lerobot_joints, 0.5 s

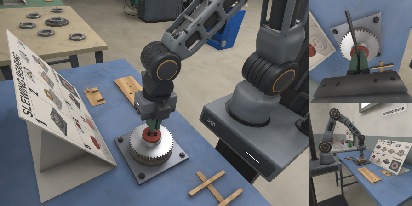R joints 11 15 121 -1 44 85, 427 -76 108, 0 -1 -100, -99 11 0, 5. Torso joints 505. Base. Camera 652 214 482, -47 -61 -63, -83 55 8
{"j1.pos": 11.5, "j2.pos": 14.6, "j3.pos": 121.2, "j4.pos": -0.9, "j5.pos": 43.9, "j6.pos": 85.2, "grip.pos": 5, "t1.pos": 505.0, "forward.pos": 0.0, "left.pos": 0.0, "turn_left.pos": 0.0}

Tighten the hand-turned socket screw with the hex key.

{"j1.pos": 11.5, "j2.pos": 15.0, "j3.pos": 121.6, "j4.pos": -1.0, "j5.pos": 43.4, "j6.pos": 105.4, "grip.pos": 0, "t1.pos": 504.7, "forward.pos": -0.1, "left.pos": 0.0, "turn_left.pos": 0.0}
